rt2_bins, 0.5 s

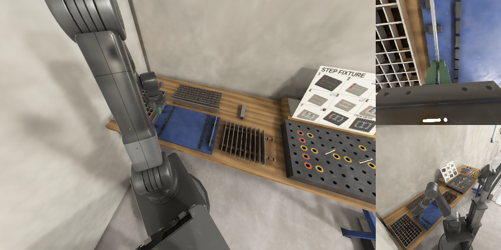R 438 -157 69, 0 0 -100, -76 -65 0, 4. Base. Head -32 54. Camera -106 -39 660, 50 -31 -81, -52 -85 0

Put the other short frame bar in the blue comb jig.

0 129 130 111 128 129 126 255 128 128 128 128 128
